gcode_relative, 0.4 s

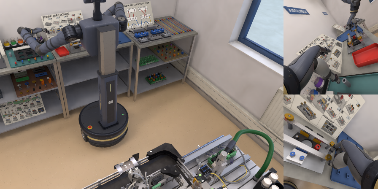R 455 -80 87, 1 0 -100, 100 -10 0, 8, tips 8 31 125, 21 64 125, 6 45 69, -10 42 62, -22 41 56. L 582 329 143, 15 -48 -86, -25 83 -50, 96, tips 15 12 123, 21 -106 124, 4 -106 125, -13 -107 122, -28 -104 102. Base. Camera -1597 701 1247, 61 -45 -65, -53 -84 8

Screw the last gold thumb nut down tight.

T1 G91 G1 X0.0 Y0.0 Z0.0 A0.0 B0.0 C0.0 S15.9
T1 M100 (thumb) -3.7 -14.3 1.9
T1 M100 (index) 1.0 14.6 2.8
